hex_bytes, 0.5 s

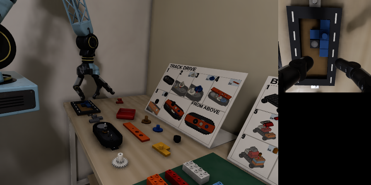R -258 244 876, 1 100 1, 87 -2 50, 38, tips 0 -33 176, 30 125 157, 0 29 178, -30 125 157. Camera 316, 1 24 97, 100 -6 0

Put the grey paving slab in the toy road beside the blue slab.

3407B97C078F7EF857D8280081C8008008098038007EC800800811802
